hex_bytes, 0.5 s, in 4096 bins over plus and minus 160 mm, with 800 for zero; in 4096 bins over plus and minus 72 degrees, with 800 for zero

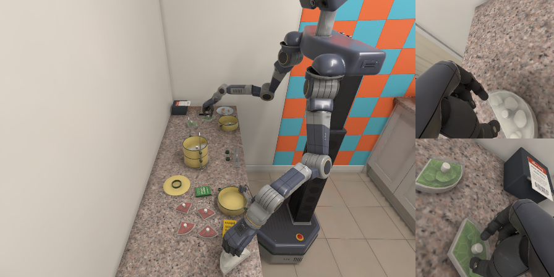R -22 827 1459, 1 100 0, -96 1 29, 16, tips 15 25 125, 15 68 126, 7 44 68, -10 42 60, -22 40 54. L 70 770 409, 0 100 0, 88 0 48, 19, tips 15 -23 124, 15 -71 125, 6 -43 74, -10 -40 66, -21 -39 60. Base. Camera 872, -2 58 81, 100 3 0

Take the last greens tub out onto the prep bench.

7FC7FA757800800800D6380181280080080080080180480F80180081F7FB801812800800800800800800CCF800800800800800800800800800800800800800800800800800800
